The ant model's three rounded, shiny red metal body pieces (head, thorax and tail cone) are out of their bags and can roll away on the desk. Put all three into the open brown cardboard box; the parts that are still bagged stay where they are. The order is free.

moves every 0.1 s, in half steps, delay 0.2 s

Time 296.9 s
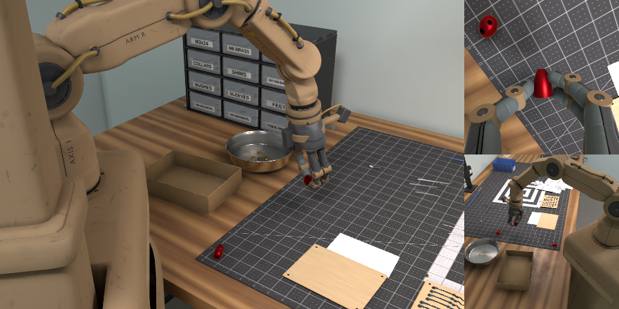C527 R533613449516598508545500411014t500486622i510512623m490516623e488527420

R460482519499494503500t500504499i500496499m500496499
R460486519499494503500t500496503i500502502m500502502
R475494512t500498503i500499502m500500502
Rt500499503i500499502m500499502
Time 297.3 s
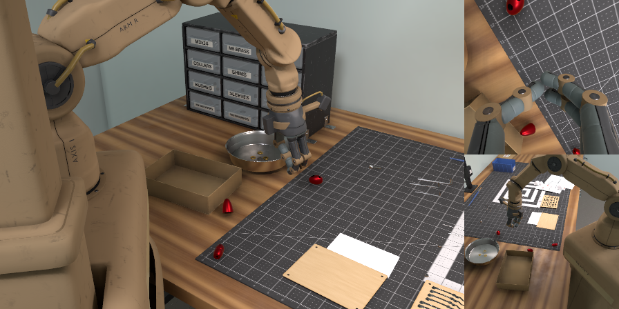C527 R525609453514599508549500413000t500495619i510505621m490509621e484521422

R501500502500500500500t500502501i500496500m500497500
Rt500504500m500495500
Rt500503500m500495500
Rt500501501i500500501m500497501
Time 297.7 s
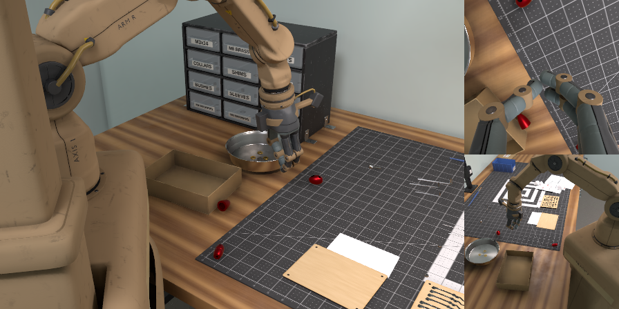C527 R523608454514599508550500413000t500494622i510504623m490508623e482519423

Rt500491503i500510504m500509504
Rt500471506i500525506m500526506
Rt500453503i500544503m500547502
Rt500455499i500544499m500543498
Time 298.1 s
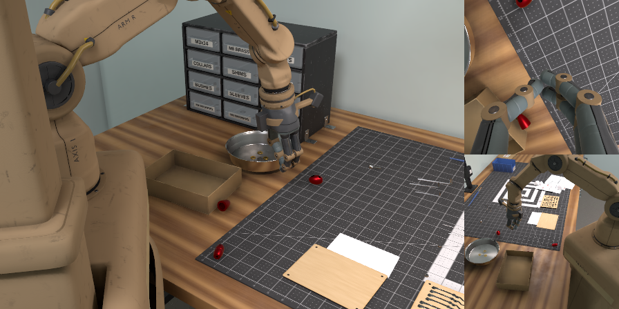C527 R523608454514599508550500413003t500492624i510508625m490509625e482519423

Rt500467495m500534495
Rt500481494i500522494m500520494
Rt500489496
Ri500508497m500505498
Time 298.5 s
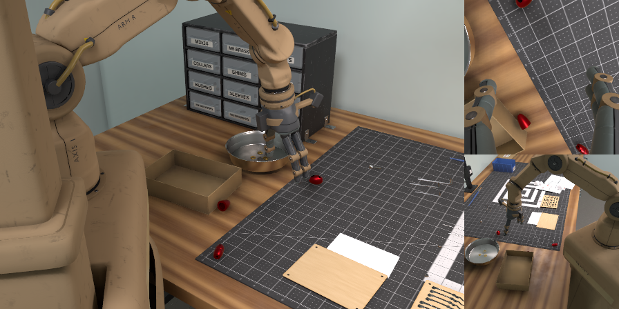C527 R523608454514599508550500413096t500443625i510553627m490555626e482519423

Rt500502499i500500498m500498499
R496500502500502500500t500509500i500492499m500491500
R494500501499504503500t500512500i500489500m500488500
R491500500497506504500t500512500i500489500m500489500
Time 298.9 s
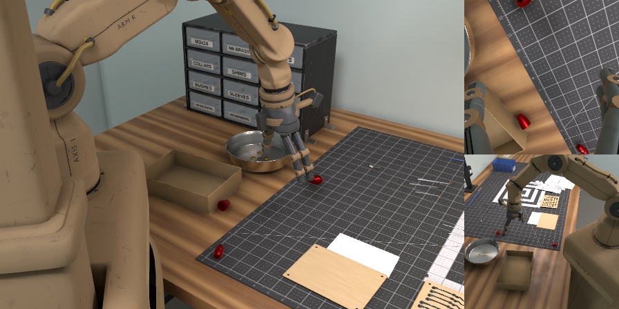C527 R523608454514599508550500413106t500437622i510561623m490561623e482519423

R489502501497510504500t500509500i500488500m500489500
R487502500497512504500t500506500i500489500m500489500
R484502499498514505500t500505500i500489500m500489500
R483500497498516505500t500505500i500488500m500489500
